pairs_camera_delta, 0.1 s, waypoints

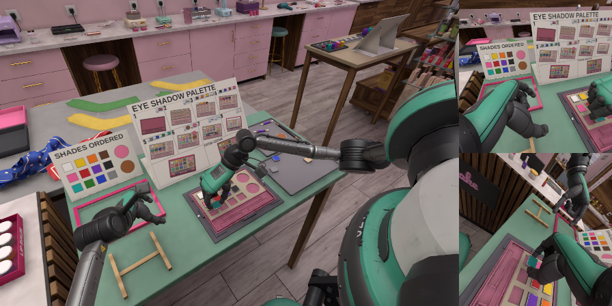R -41 155 741, -2 76 65, -85 33 -41, 11, tips 15 28 124, 16 65 126, 7 44 66, -10 41 59, -21 40 54. L -203 154 654, 43 40 81, 60 53 -59, 45, tips 15 -6 124, 15 -87 126, 6 -44 74, -10 -40 66, -22 -39 59. Base. Camera 658, 3 -75 -66

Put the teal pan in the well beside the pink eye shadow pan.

R: position x=-8 y=+8 z=+2 rotation rx=+0.1 ry=-0.3 rz=+0.1 grip=-11 thumb thumb_x=+0 thumb_y=+6 thumb_z=-1 index index_x=+1 index_y=-6 index_z=-2 middle middle_x=+0 middle_y=+0 middle_z=+0 ring ring_x=+0 ring_y=+0 ring_z=+0 little little_x=+0 little_y=+0 little_z=+0 | L: position x=+0 y=+0 z=+1 rotation rx=-0.2 ry=-0.1 rz=+0.2 grip=+1 thumb thumb_x=+0 thumb_y=+0 thumb_z=+0 index index_x=+0 index_y=+0 index_z=+0 middle middle_x=+0 middle_y=+0 middle_z=+0 ring ring_x=+0 ring_y=+0 ring_z=-1 little little_x=+0 little_y=+0 little_z=+0
